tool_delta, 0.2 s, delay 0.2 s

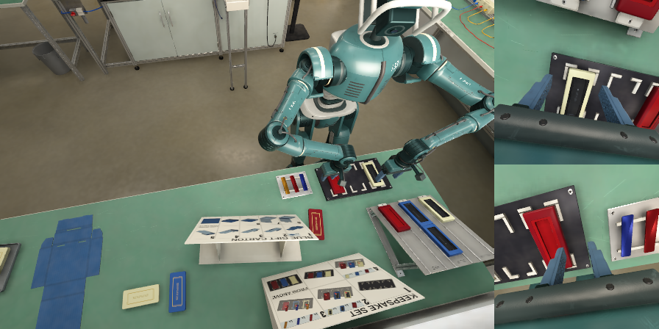R 376 920 425, 0 100 1, -98 0 -20, 36. L 639 907 422, 2 100 -10, -98 0 -19, 76. Base. Camera 990, 1 88 47, 100 -1 0

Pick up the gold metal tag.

R491595498500500499500 L599477488500523500500 B500500500
